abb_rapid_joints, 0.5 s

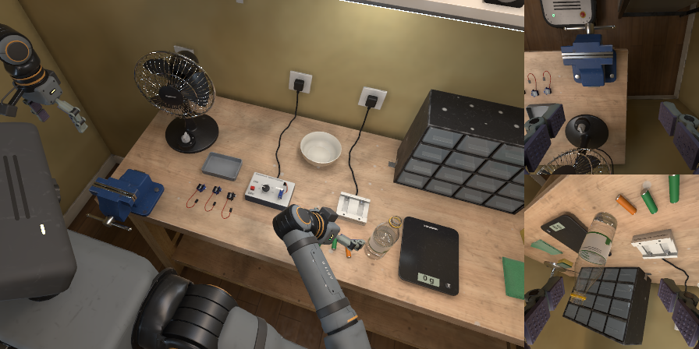R joints -13 66 137 16 -97 67, 436 -422 183, 47 -57 -68, 58 78 -25, 106. L joints 2 139 116 137 -72 17, 402 337 355, 0 0 -100, 0 100 0, 106. Torso joints 792. Camera 14 -331 971, 54 18 -82, 32 -95 0
T_ROB_R: MoveAbsJ [-13.3,66.2,136.8,16.3,-97.0,66.5], vmax, fine, tool0;
T_ROB_R: g_MoveTo 106.0;
T_ROB_L: MoveAbsJ [1.6,139.2,115.6,136.8,-72.4,17.2], vmax, fine, tool0;
T_ROB_L: g_MoveTo 106.0;
Set_torso [792.1];

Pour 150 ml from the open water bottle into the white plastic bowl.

T_ROB_R: MoveAbsJ [-29.3,42.2,130.5,-35.1,-77.4,81.0], vmax, fine, tool0;
T_ROB_L: MoveAbsJ [1.5,139.4,115.5,136.9,-72.4,17.1], vmax, fine, tool0;
